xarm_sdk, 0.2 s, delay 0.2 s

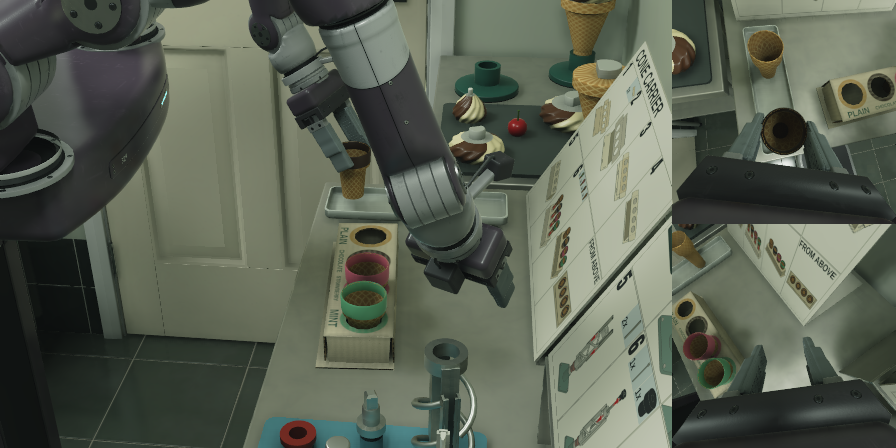R 543 -103 143, 27 50 -82, 88 -48 -1, 52. L 363 312 96, 51 -20 -84, -37 -93 -1, 55. Base. Camera 491 -1043 777, -10 85 -51, 99 10 -3
right.set_servo_cartesian([542.6, -102.6, 143.5, -179.6, -34.9, 61.0])
right.set_gripper_position(472)
left.set_servo_cartesian([363.1, 311.5, 96.1, -179.6, -32.9, -22.0])
left.set_gripper_position(499)
base.move(0.0, 0.0, 0.0)

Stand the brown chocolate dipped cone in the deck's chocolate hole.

right.set_servo_cartesian([541.9, -103.8, 143.7, -179.7, -35.0, 61.0])
left.set_servo_cartesian([370.4, 243.7, 135.1, -179.8, -33.2, -29.6])
left.set_gripper_position(475)
base.move(0.1, 0.0, 0.0)
